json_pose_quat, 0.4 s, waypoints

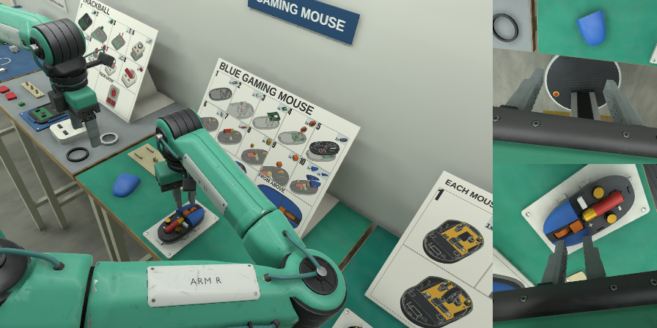R 477 -180 857, 0 0 -100, -87 50 0, 21. L 420 53 982, 0 0 -100, -20 -98 0, 77. Camera 76 -563 1478, 65 37 -67, 55 -83 7
{"right": {"position": [0.477, -0.180, 0.857], "rotation": [0.001, -0.502, 0.865, 0.000], "gripper": 0.021}, "left": {"position": [0.420, 0.053, 0.982], "rotation": [0.002, 0.995, -0.101, 0.000], "gripper": 0.077}}

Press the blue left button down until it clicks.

{"right": {"rotation": [0.001, -0.502, 0.865, 0.001], "gripper": 0.015}, "left": {"rotation": [0.002, 0.995, -0.102, 0.001]}}
